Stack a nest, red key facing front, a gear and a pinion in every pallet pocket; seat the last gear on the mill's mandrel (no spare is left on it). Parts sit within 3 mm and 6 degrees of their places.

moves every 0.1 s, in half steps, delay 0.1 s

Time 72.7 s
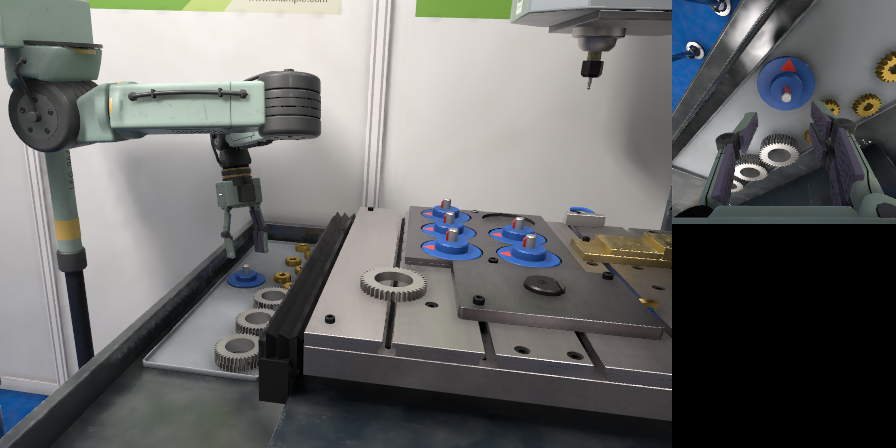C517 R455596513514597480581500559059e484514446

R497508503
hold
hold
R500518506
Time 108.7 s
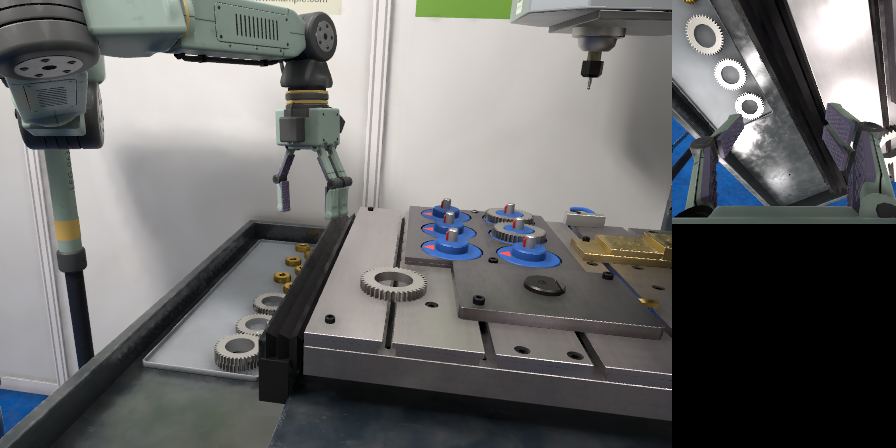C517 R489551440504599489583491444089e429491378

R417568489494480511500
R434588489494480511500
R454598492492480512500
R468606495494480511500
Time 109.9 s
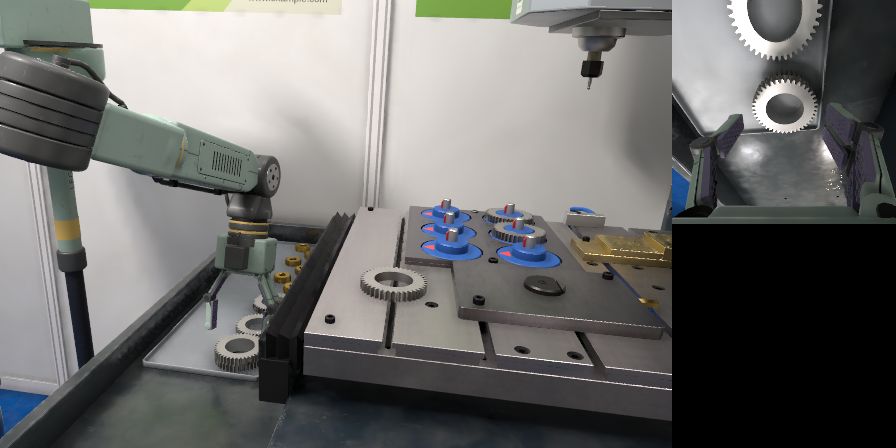C517 R465601437493597477597500474089e432512374

hold
R501514497
R501526497
R500528500
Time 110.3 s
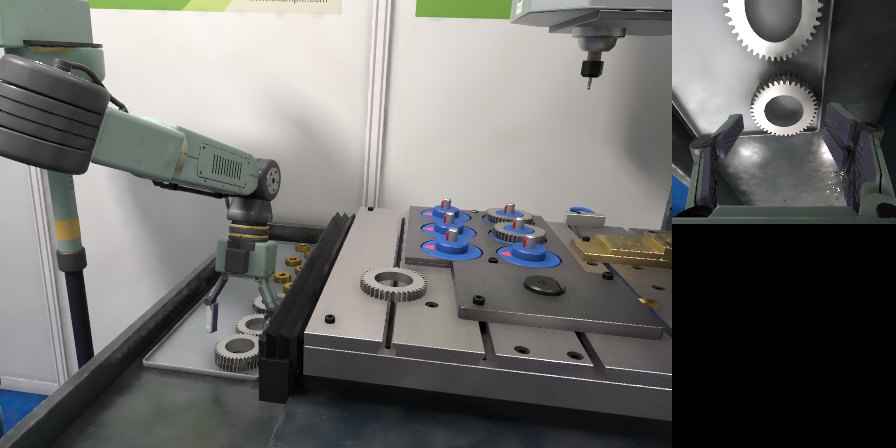C517 R466604436493597477597500474089e433513374

R500518500
R500512500
R500506500
hold
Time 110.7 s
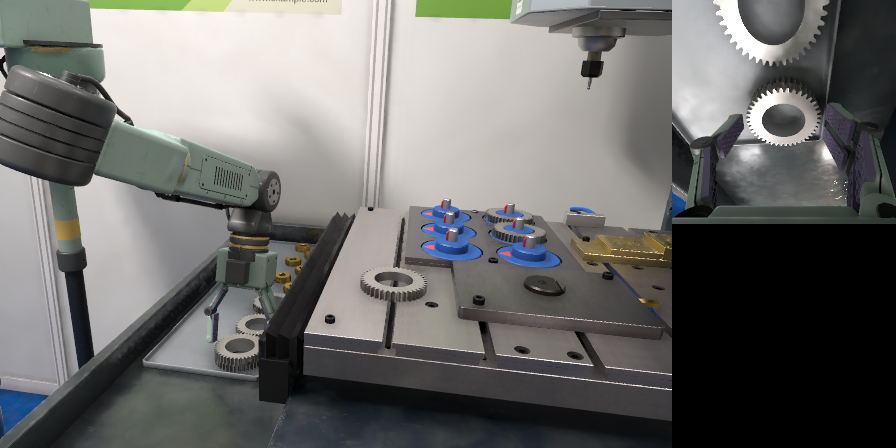C517 R466607436494597477597500474089e433515374

hold
R500500500500500500480
hold
hold
hold
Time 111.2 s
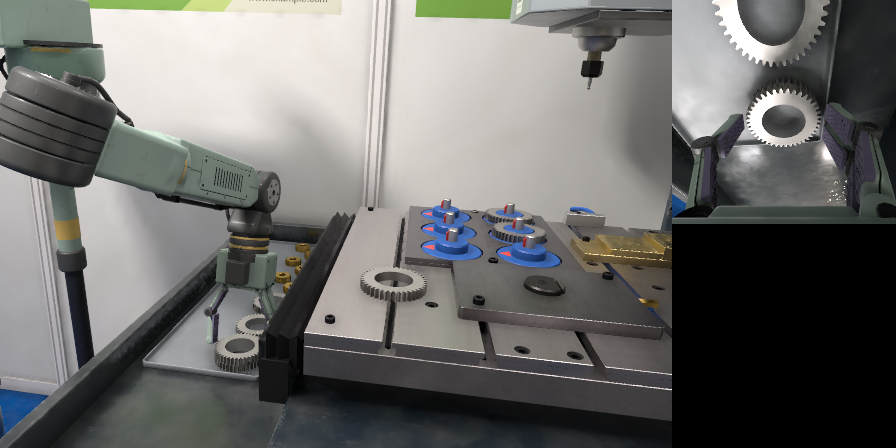C517 R466607436494597477597500474083e433515374

hold
hold
hold
hold
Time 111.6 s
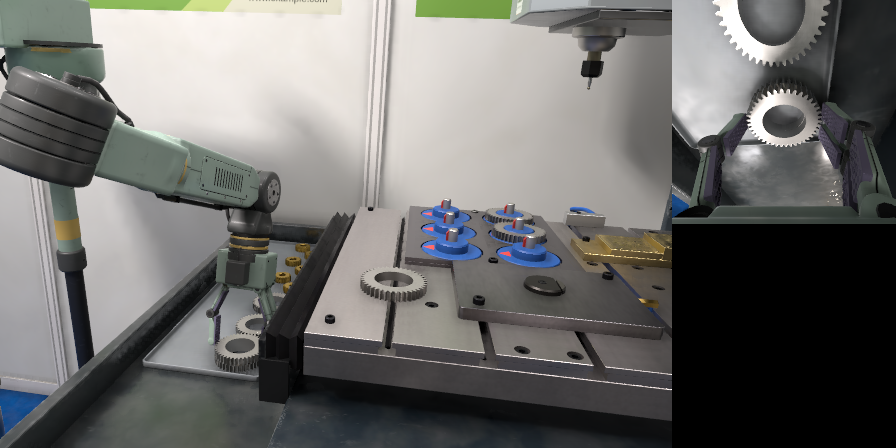C517 R466607436494597477597500474081e433515374

R500478500
R500452500
R502422499500498500500
R506402498500494500500
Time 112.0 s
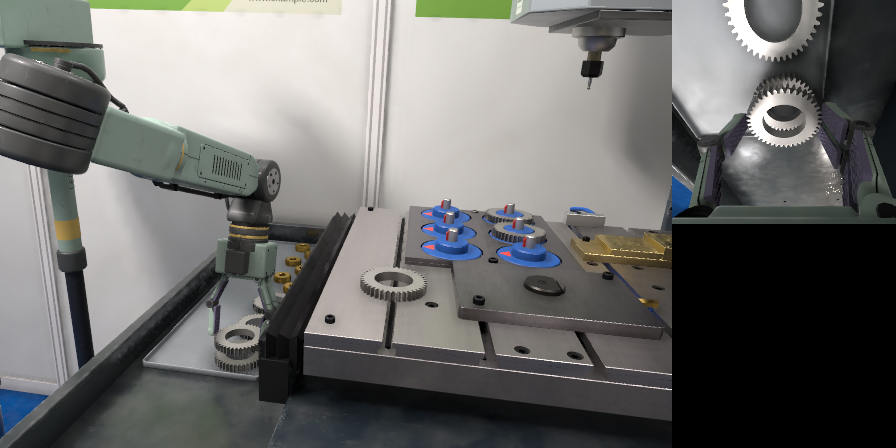C517 R466600436494597477597500474081e432512374

R510392498500488500500e475440501
R514392497500484500500e473446502
R522394496500482500500
R532392494498480501500
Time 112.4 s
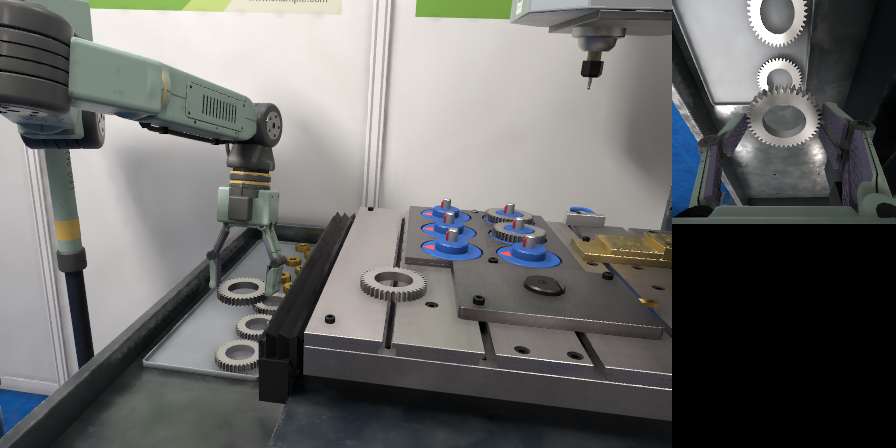C517 R469575436497597477599499485081e425497374

R545398493498480501500
R557408491500482500500
R571422490500482500500
R584434489500480500500
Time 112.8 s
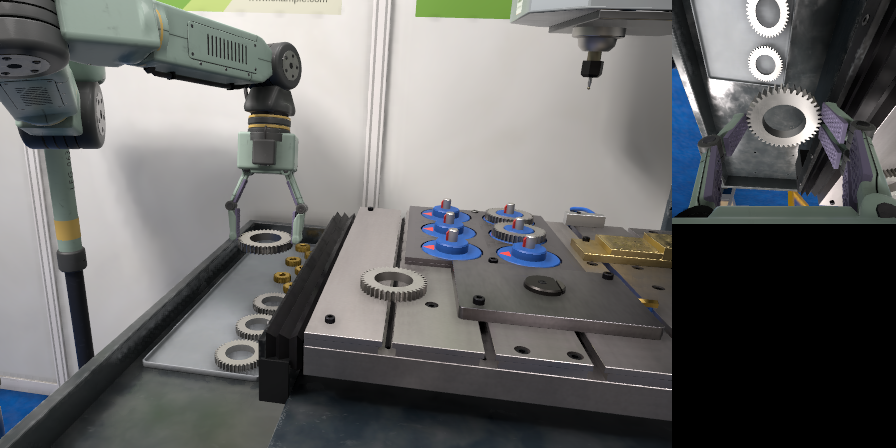C517 R478557434500597477600500498081e425490376

R594450487498480501500
R601464484499480498500
R608474484499480498500
R608480486499482498500
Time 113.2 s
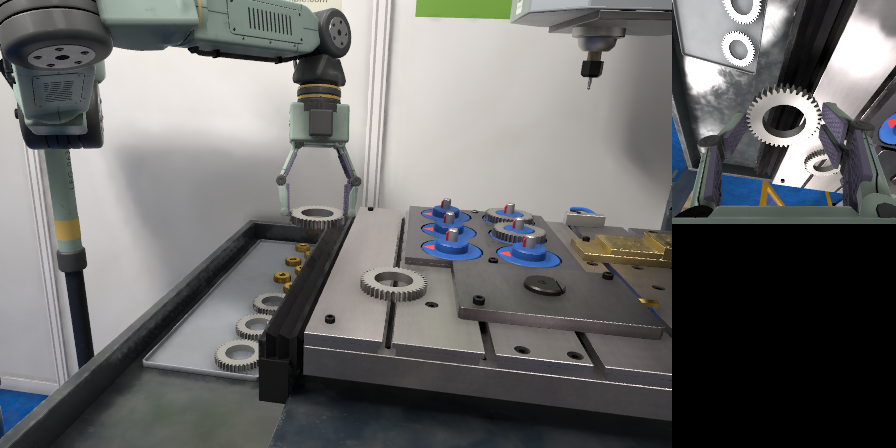C517 R499547432502597477599501512081e433488381

R608486484499482496500
R608490484499480496500
R609496483499480498500
R610498485499480498500
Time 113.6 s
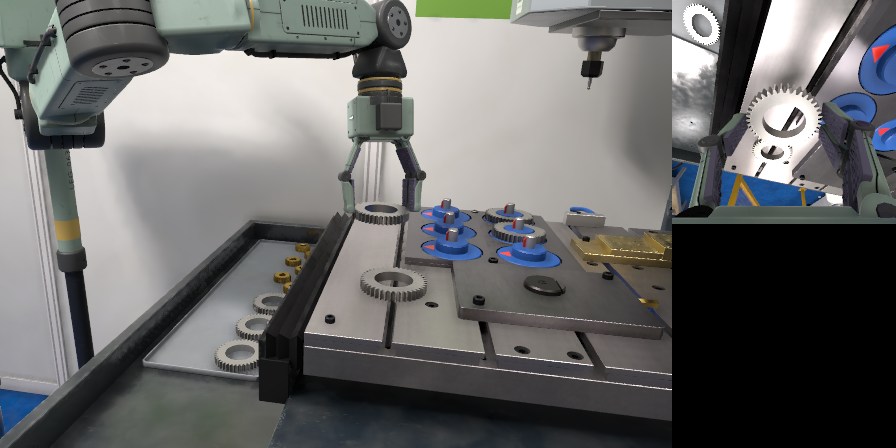C517 R521545429505597477597501526081e445490387

R610500485499480496500
R610500485499480496500
R612502485499480496500
R611504483499482496500
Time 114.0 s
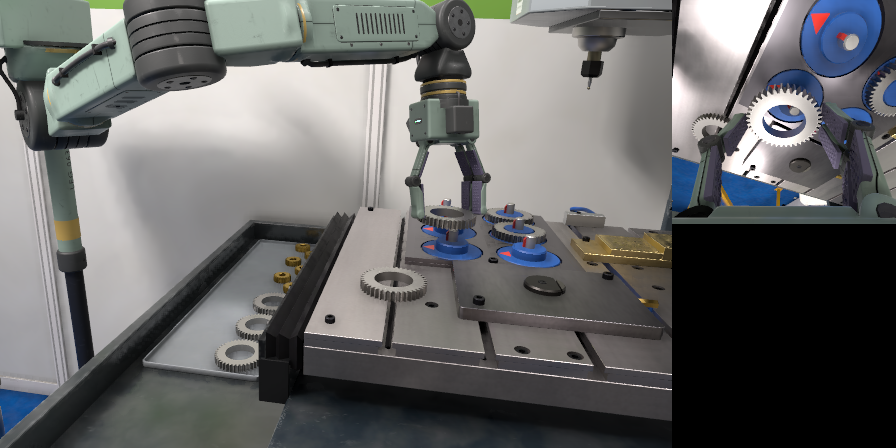C517 R545545426508597479592501540081e457493397

R606504485499484496500
R599504485499488498500
R579502489497492497500
R555500492
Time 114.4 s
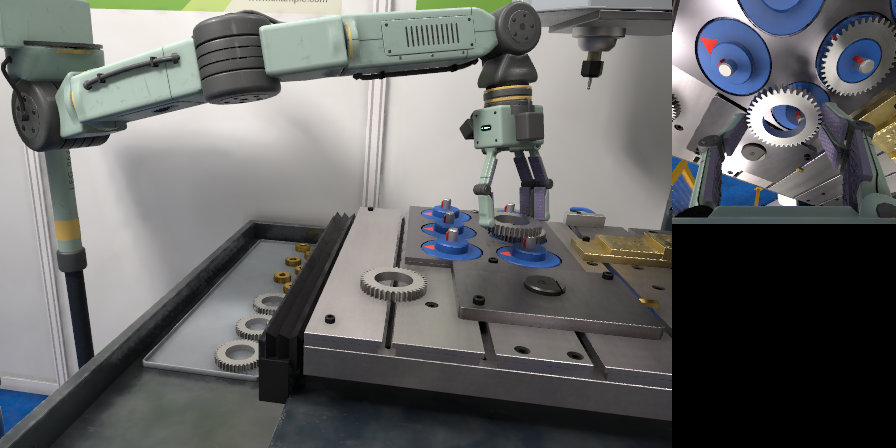C517 R566546423510598481587500549081e471498413

R530498495
hold
R502500499
hold
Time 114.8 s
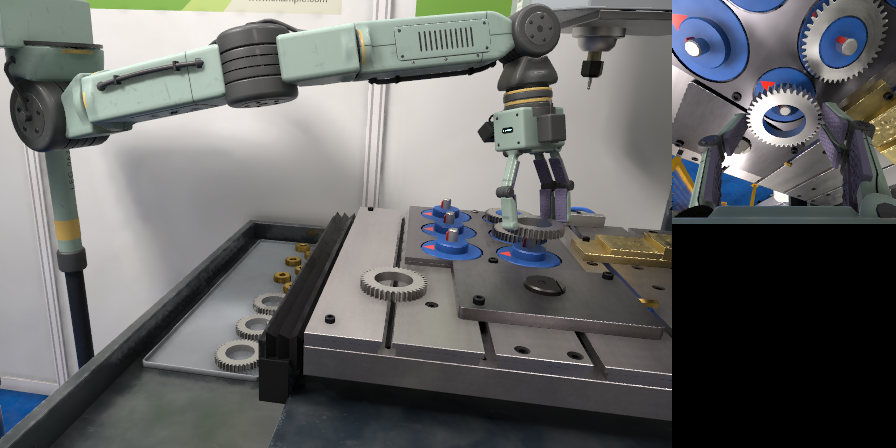C517 R572546422512597479587500550081e476500422

R500502500
R500514500
R499528503
R499534503
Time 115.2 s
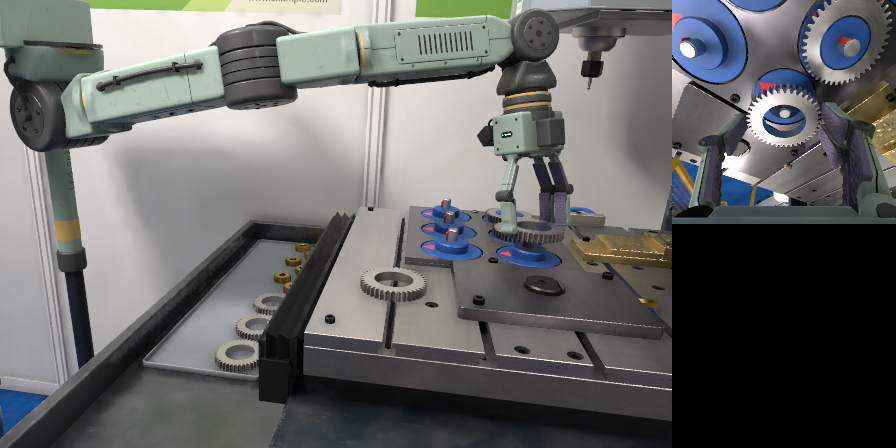C517 R572548422512597479587500550081e476500421

R501532502
R500526500
R500520500
R500510500
